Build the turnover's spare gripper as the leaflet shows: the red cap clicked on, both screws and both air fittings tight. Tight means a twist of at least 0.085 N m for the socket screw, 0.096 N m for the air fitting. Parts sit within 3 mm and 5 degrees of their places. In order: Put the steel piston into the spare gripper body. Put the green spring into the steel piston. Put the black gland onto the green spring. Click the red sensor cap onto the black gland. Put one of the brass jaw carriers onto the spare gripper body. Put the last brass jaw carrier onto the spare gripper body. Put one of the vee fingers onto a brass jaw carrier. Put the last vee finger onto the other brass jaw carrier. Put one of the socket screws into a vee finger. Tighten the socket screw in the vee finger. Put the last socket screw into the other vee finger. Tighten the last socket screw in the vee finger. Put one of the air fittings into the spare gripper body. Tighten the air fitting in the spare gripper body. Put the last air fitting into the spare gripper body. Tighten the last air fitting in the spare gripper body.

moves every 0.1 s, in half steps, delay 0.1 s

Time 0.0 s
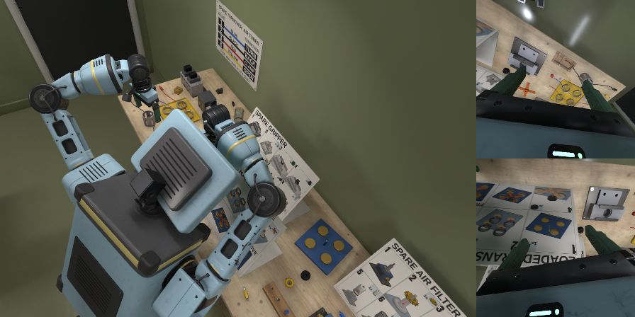C552 R493732429500600500426500567110e531692365 L422726480500600499426500567110e353685450

hold
R500494500e504506505 L500494500
R498482499e507508510 L498482499e497484498
R498466499501500498500e508500513 L498466499501500498500e496468495
R498452499e502490511 L498454499e498456493
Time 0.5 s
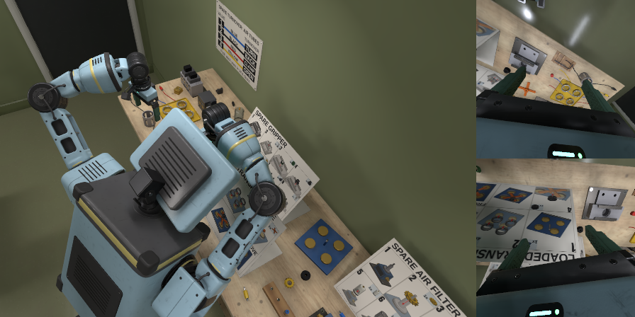C552 R492727429500600500426500567110e532693366 L422721479500600500426500567110e352681449

R498444499e496480509 L500444497e502450491
R498446499500500500500e494474505 L500446497e502450491
R498454499e494472501 L498454499501500498500e499452492
R498460499501500498500e494470498 L498460499e496452492
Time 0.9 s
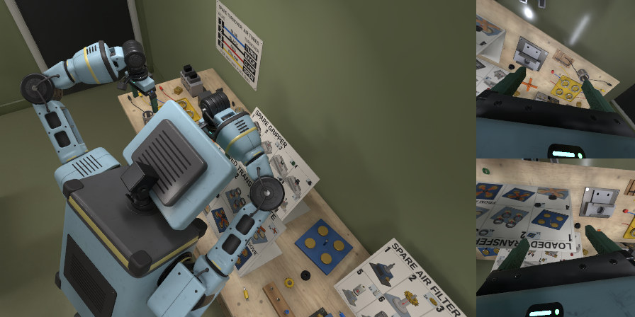C552 R492715428501600501426500567110e530687368 L422709479501600500426501567110e352670447

R500458500e492466497 L498458499e499450492
R500456500e488464496 L500456500e502448491
R500462500e489468494 L500462500e502450491
R500466500e486470495 L502464501e503452492
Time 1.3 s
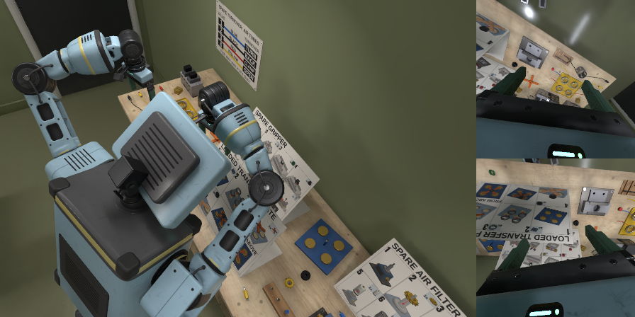C552 R492706428501600501426500567110e528680367 L422700479501600500426501567110e352659445

R502472501499500502500e486476495 L503470502e505454494
R503484502e485482494 L504484505499500502500e507458498
R504500505498500503500e491498498 L504500505498500503500
R504508505
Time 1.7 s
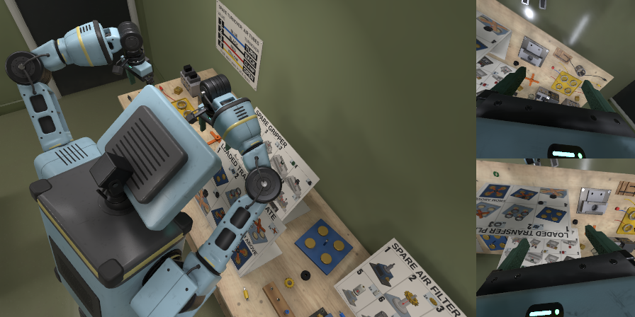C552 R492702429500600500426500567110e525675366 L422696479500600500426500567110e354650444

hold
L500492500
hold
hold
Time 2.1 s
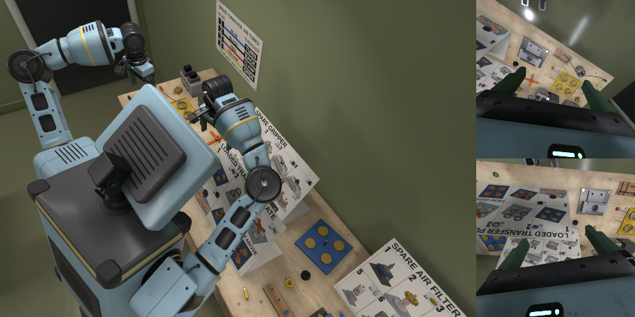C552 R493703429499600499426500567110e525677366 L422697480500600499426500567110e354650445

L497500500
L489502504500498500500
L480502507500496500500
L467504510501492498500
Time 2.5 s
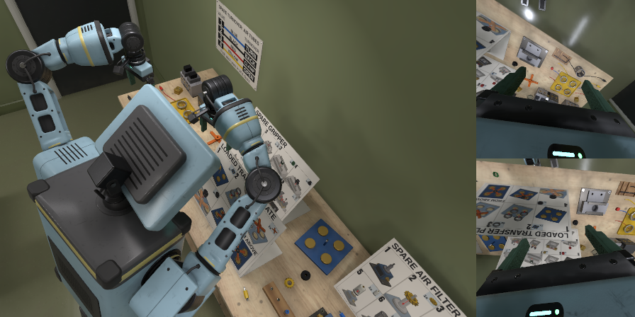C552 R493703429499600500426500567110e525677366 L420697480500600499425500566110e352651445

L456508512501490498500
L448514513498490499500
L442520514498488499500e453526492
L438526513498486499500e450530490
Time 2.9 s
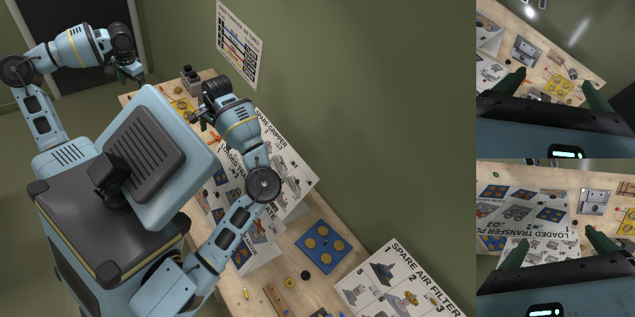C552 R493703429500600500426500567110e525677366 L411700483501600499421501561110e346655444

L434532510497488498500e448540493
L434542508494488498500e445550496
L440550502494490498500e448556498
L448558498492492497500
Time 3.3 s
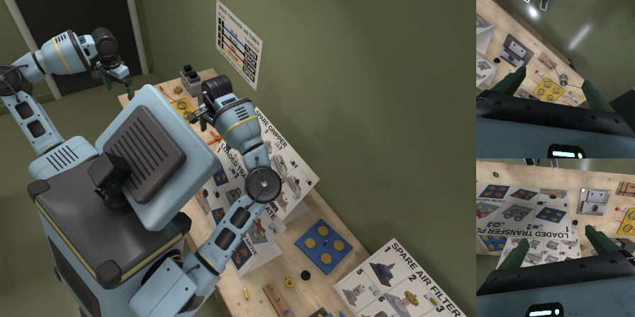C552 R493703429500600500426500567110e525677366 L395710485503600495415505552110e331667443

L458566496491494498500
L472572491491496498500
L486574485490500497500e473582512
L500574480490506497500e483590519
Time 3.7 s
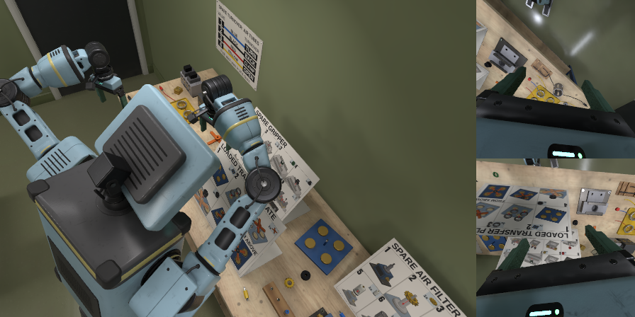C552 R493703429500600500426500567110e525677366 L389725482506599489414511549110e323684445

L517574478492510497500e496588525
L532568474494514498500e505582526
Re500500500 L543564470496518499500e520576533
L553554470498520499500e529570535
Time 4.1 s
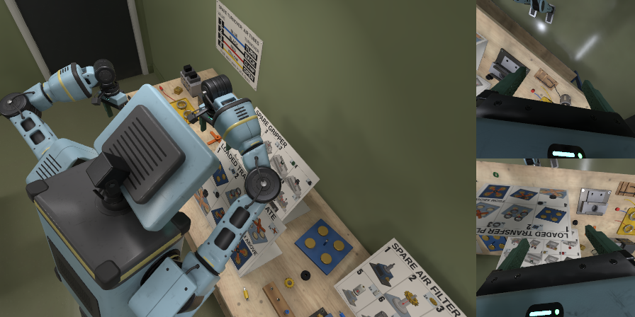C552 R493703429500600500426500567110e525676366 L395740477507598483419515557110e325702451

L559546469501522498500e536564535
L563534470503522500500e545552537
L565530467504524501500e554546538
L564518468508524499500e555532534
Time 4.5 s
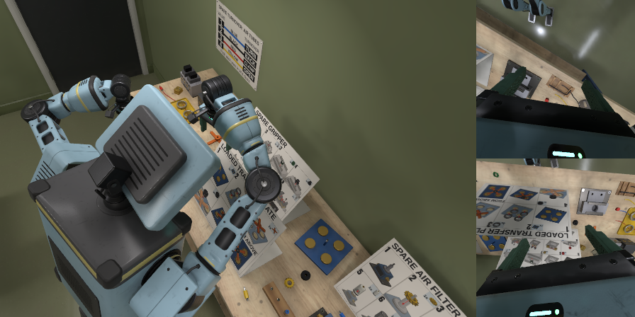C552 R493703429500600500426500567110e526677366 L407748471504599484429515569110e332712457

L560518468507524500500e554526531
L555510471510524500500e551516529
L549504475512522501500e551510526
L544502475512520501500e547506523
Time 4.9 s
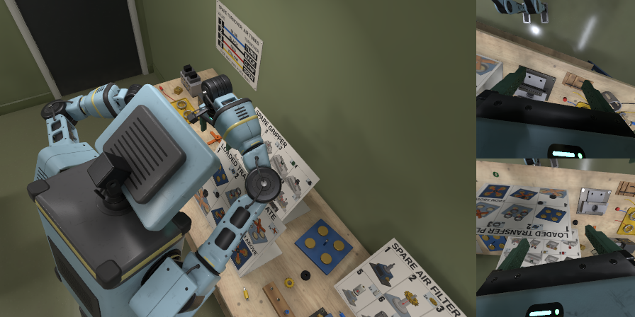C552 R493703429500600499426500567110e525677366 L421751463501600491444508583110e347719465

L539498479510516500500e541500519
L530500480507514500500e536500515
L522498487508512499500e527498511
L516500489506508499500e520498507
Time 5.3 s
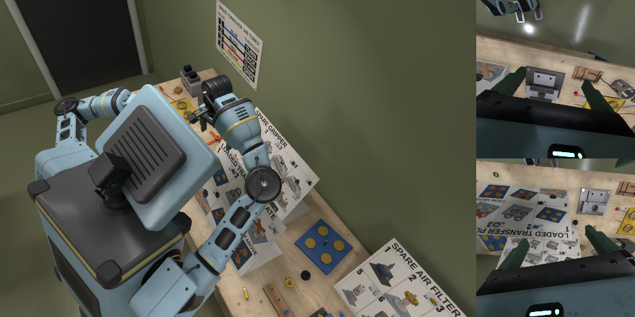C552 R493703429500600500426500567110e525677366 L428751460500600498454502589110e355719469

L510500493504504501500e514498505
hold
hold
hold
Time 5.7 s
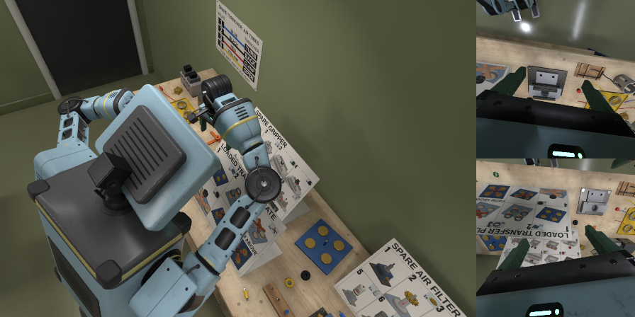C552 R493703429500600500426500567110e525677366 L430751459500600500456500590110e357718470

hold
L500498500
E504491
E513472
E521455
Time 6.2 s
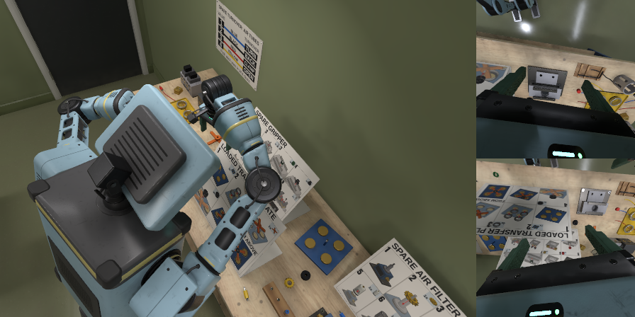C552 R493703429500600500426500567110e525677366 L429751459500600500456500590110e357718470

E521454
hold
hold
hold
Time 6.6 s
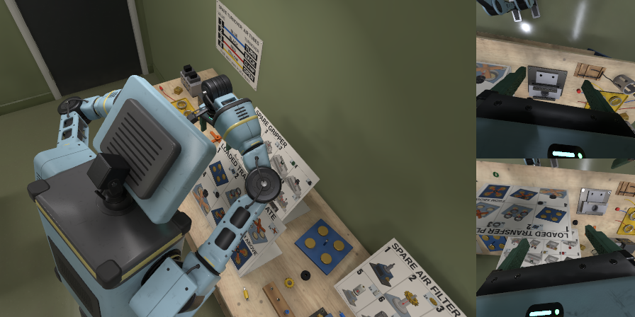C552 R493703429500600500426500567110e525677366 L429751459500600500456500590110e357718470

hold
hold
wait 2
R516504482501500499460e520496481
R534508463501500499460e540486456
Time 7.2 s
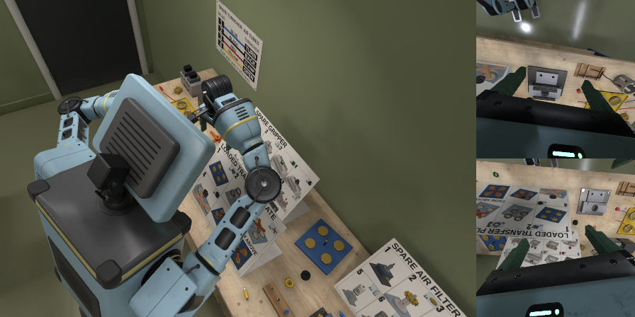C552 R493703429500600500426500567108e527676365 L429751459500600500456500590110e357718470

R554512444501500499460e553474430
R565516432500500500460e557470414
R573516420500500500468e564488404
R581520414e564508404
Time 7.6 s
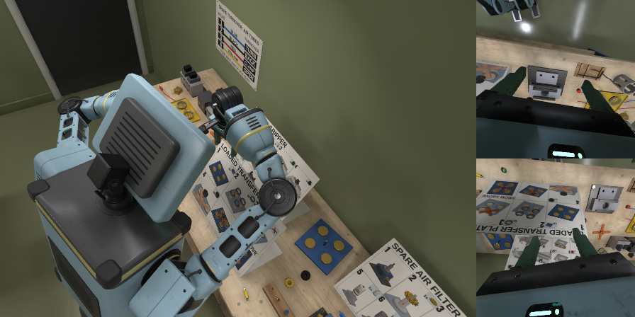C552 R505706416501600501426500567050e540672347 L430751459500600500456500590110e357718470

R582518413e553500394
R582520413e546508396
R582520410e544526399
R581518411e535530402
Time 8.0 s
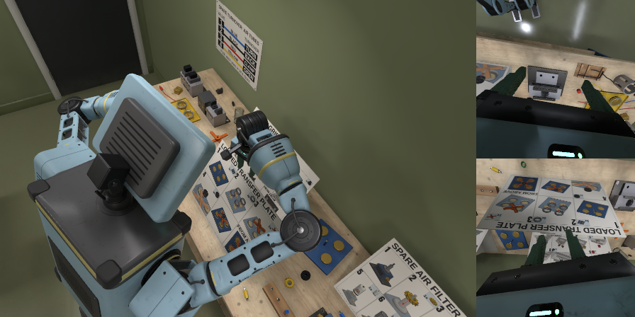C552 R523711396501600501426500567039e551675324 L429751459500600500456500590110e356718470

R576520417e526528407
R567516426
R554512441
R539510457
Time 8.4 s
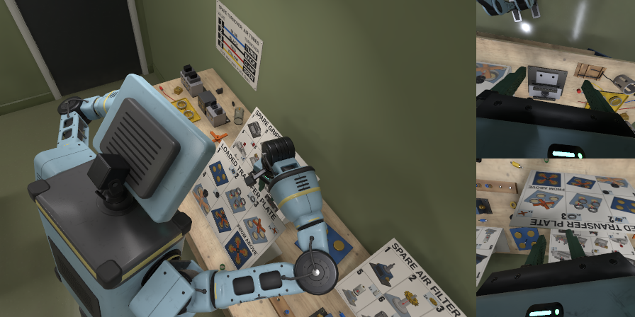C552 R537714380501600501426500567039e555680309 L430751459500600500456500590110e356718470

R523506478
hold
hold
hold
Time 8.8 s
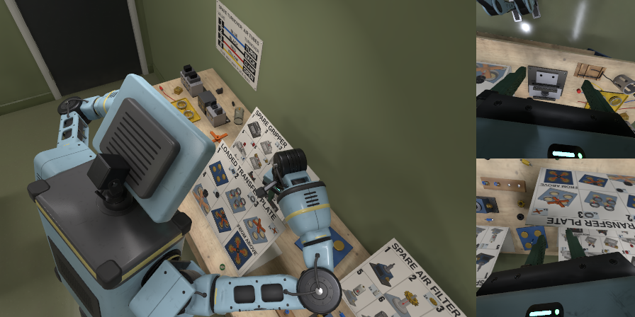C552 R543716375501600501426500567039e556683302 L429751459500600500456500590110e357718470

hold
B500503498
B501509495
B503516492
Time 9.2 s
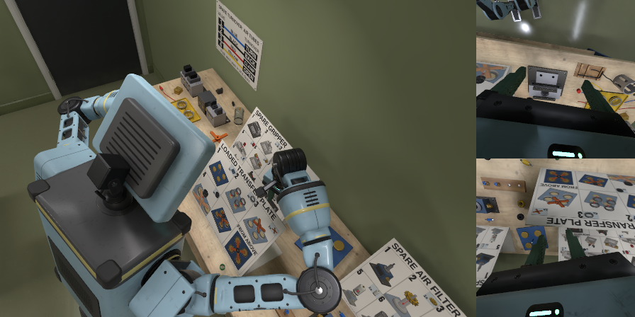C552 R543716374501600500426500567039e555683302 L430751459500600500456500590110e356718470

B504522489
B504526486
B505530484
B505532483
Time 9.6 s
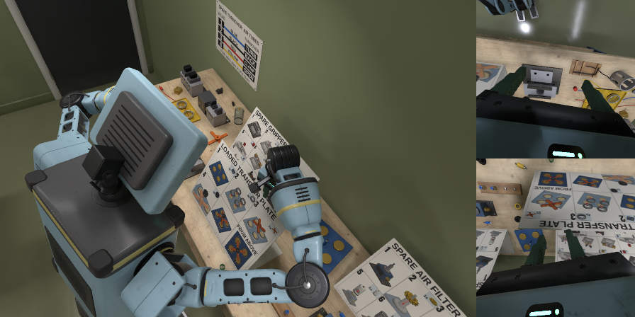C552 R538716378501600500428500570039e549683305 L428751466500600500459500591110e355718479

B506534482
B506534481
B506533482
B505531484
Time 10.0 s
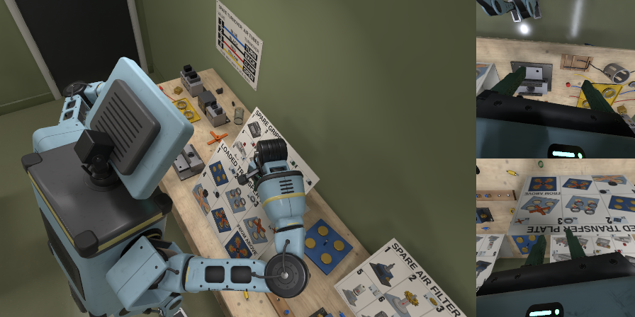C552 R530716384501600500432500574039e537683310 L425751477500600500464500593110e354718495

B504528485
B503522487
B503517490
B502512494
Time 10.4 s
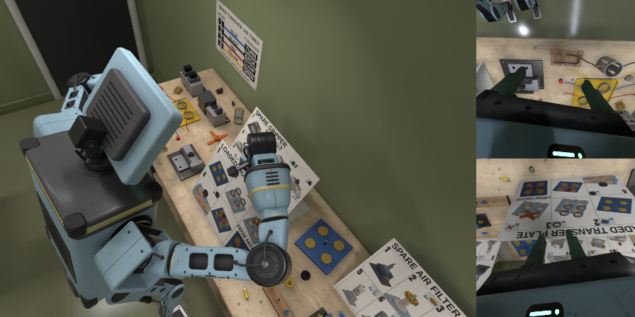C552 R524716389501600500436500577039e527683316 L423751488500600500468500595110e353718509

hold
B500503498
B500507496
B500514493
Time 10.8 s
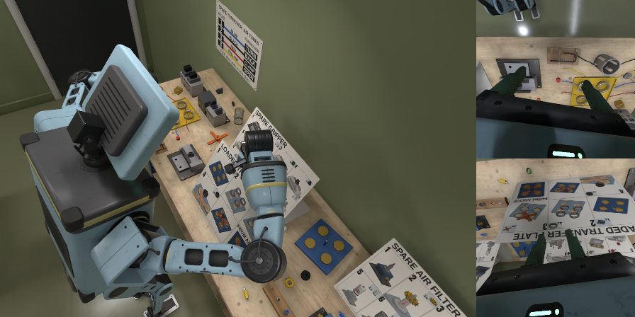C552 R523716390501600500437500577039e524683317 L424751490500600500469500595110e353718512

B500521490
B501526487
B501530485
B501532484
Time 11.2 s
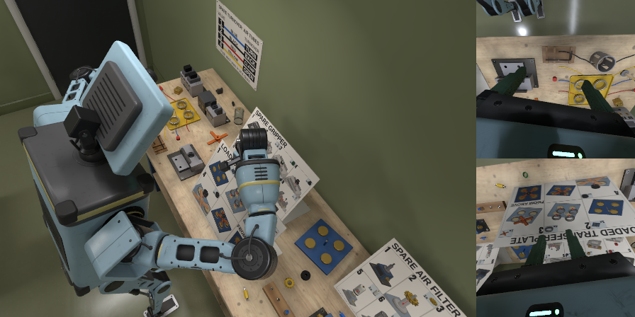C552 R517716393501600500439500580039e516683321 L421751497500600500473500596110e351718522

B500534483
B500534482
B501534482
B501532483
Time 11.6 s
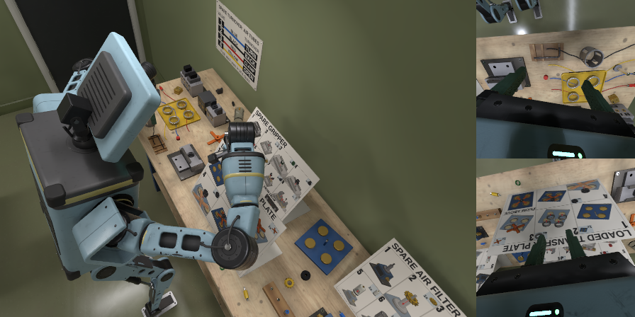C552 R510716398501600500443500582039e506683325 L419751506500600500477500597110e350718533

B501529485
B500524488
B500519490
B500514493
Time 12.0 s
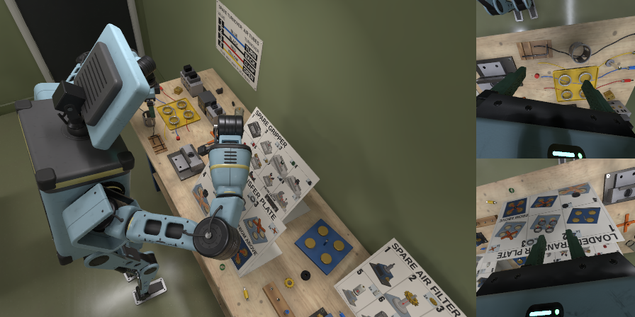C552 R502716404501600500447500585039e494683331 L417751516500600500482500598110e350718547

B500508496
hold
hold
hold
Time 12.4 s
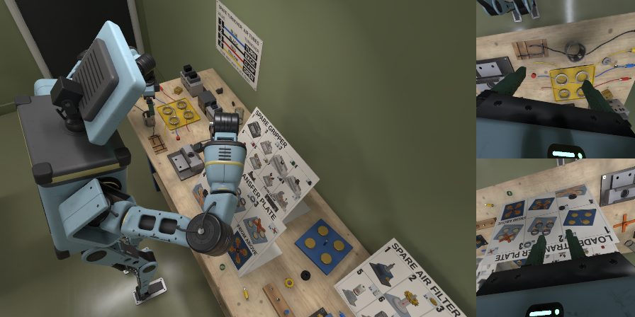C552 R501716406501600500448500586039e493683332 L416751518500600500483500599110e350718549

hold
hold
L492508521500496500460
L486514542500490500460
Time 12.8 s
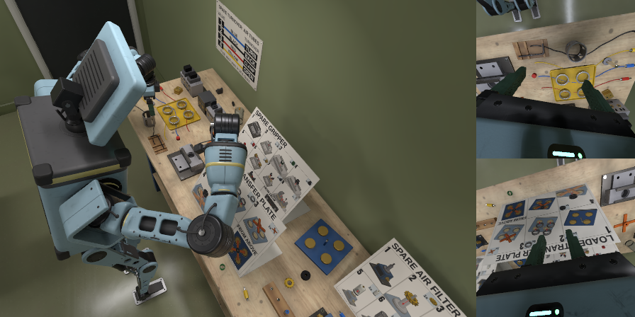C552 R501716405501600500448500586039e493683332 L416751518500600500483500599110e350718549

L479520561498486499460
L474524576498482499460
L469530592500480500460
L466532597500478500468
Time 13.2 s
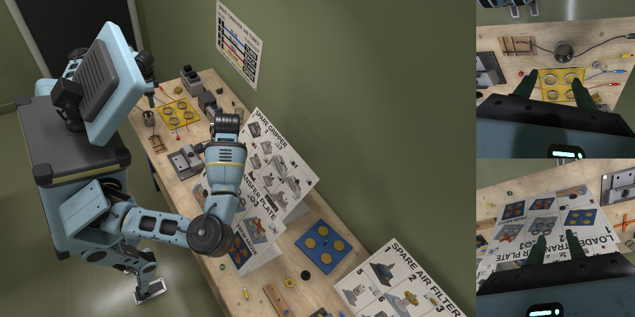C552 R501716405501600500448500586039e493683332 L411756533500600499471501596053e335716548

L466534599501476498500
L466532599503476499500
L469528587502480501500
L476524573500484500500
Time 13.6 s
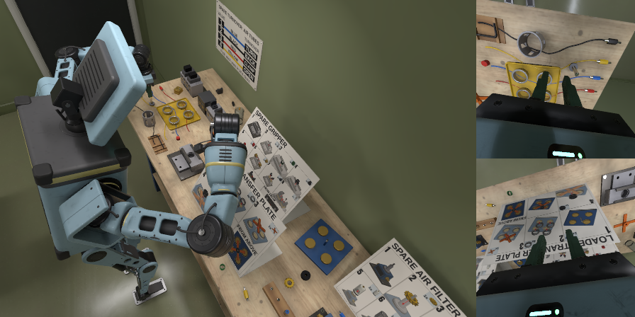C552 R501716405501600500448500586039e493683332 L404763554500600500455500589028e327714546

L483518554500488500500
L487512536501492498500
L493506519
hold
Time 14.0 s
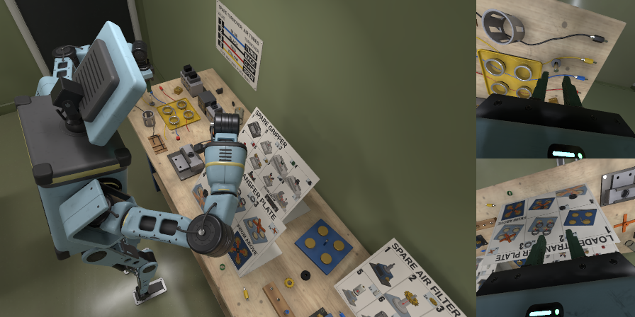C552 R501716405501600500448500586039e493683332 L400767565500600499448501585028e325714545

hold
hold
hold
hold
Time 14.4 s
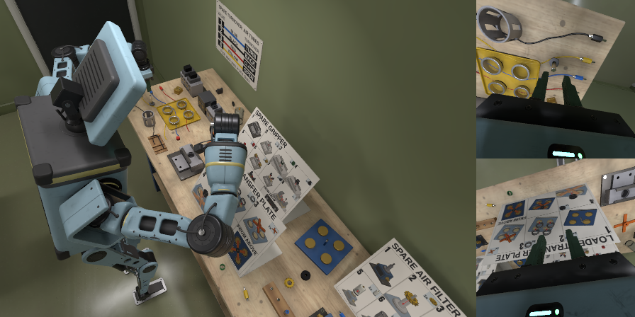C552 R501716405501600500448500586039e493683332 L400767565501600500448501586028e325714545

L501500498
hold
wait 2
L504520500
L507542499
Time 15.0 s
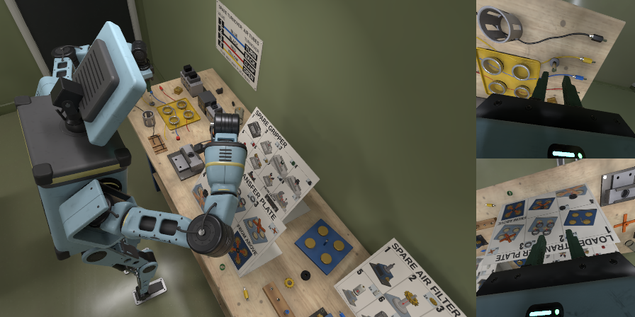C552 R501716405501600500448500586039e493683332 L400767565501600500448500586028e325714545

L507556499501500503500
L504558500
L502546501
L499528502
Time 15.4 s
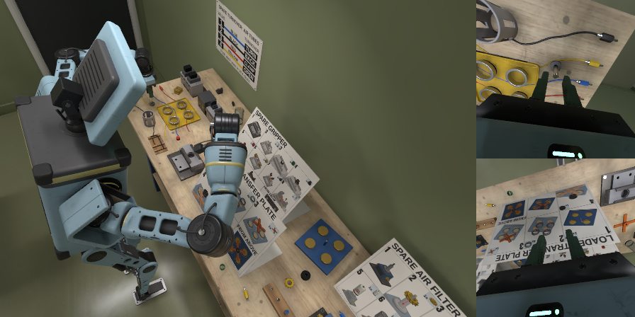C552 R501716405501600500448500586039e493683332 L401778565499600500448500586028e327717545

L500512500
hold
L500500500
hold
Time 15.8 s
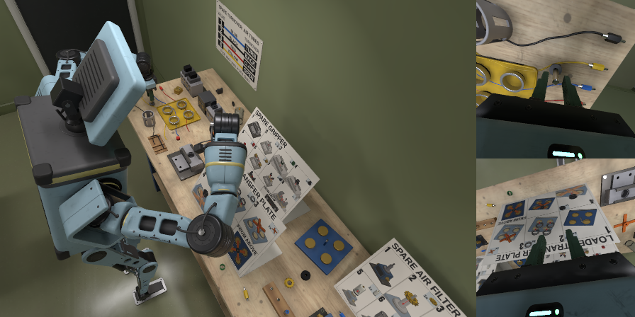C552 R501716405501600500448500586039e493683332 L401782565500600500448500586028e327718545

hold
hold
hold
L499500502
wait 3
L501498498
L499496497
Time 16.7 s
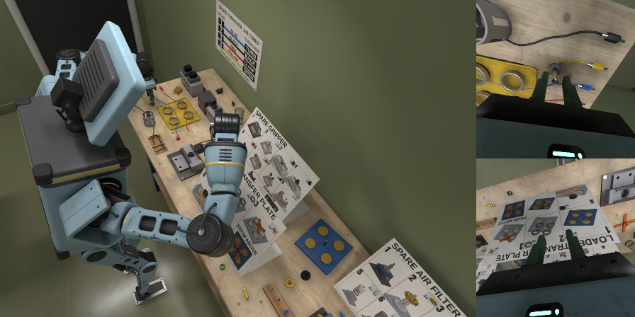C552 R501716405501600500448500586039e493683332 L401781565499600500448500586028e327718545

hold
hold
hold
L500500500500498500492
hold
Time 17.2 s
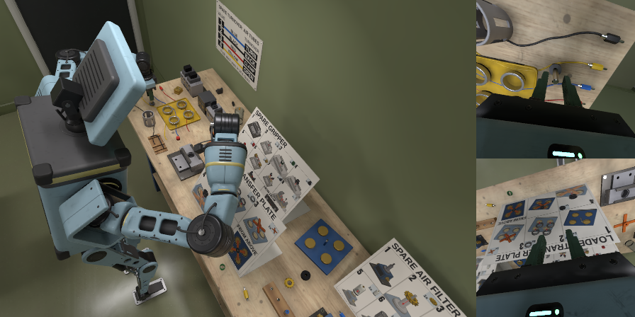C552 R501716405501600500448500586039e493683332 L401781565500600500448500585021e327717545

L500500500500500500492
hold
L500500500500500500495
hold
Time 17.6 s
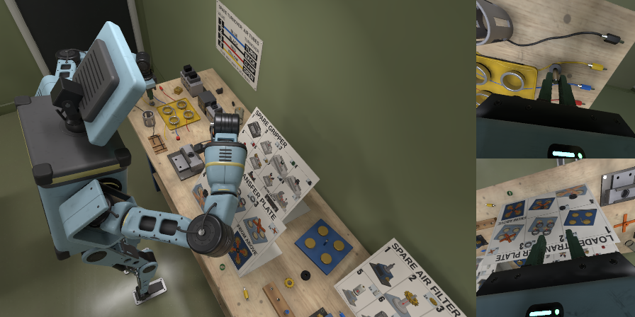C552 R501716405501600500448500586039e493683332 L401781565500600500448500585011e327717545

L500500500500500500496
hold
L500500500498500499496
hold
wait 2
